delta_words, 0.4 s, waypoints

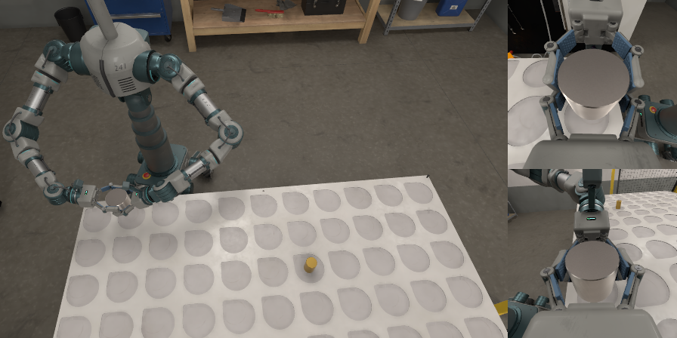R -488 1033 589, 99 17 1, 1 0 -100, 77. L -502 1071 589, -90 43 -1, -2 0 100, 77. Base. Camera 1167, 1 82 58, 100 -1 0

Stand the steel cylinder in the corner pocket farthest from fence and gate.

R right 1 up 4 away 1 tipright 1 close 17 L up 4 away 2 tipleft 1 close 17 B501444488
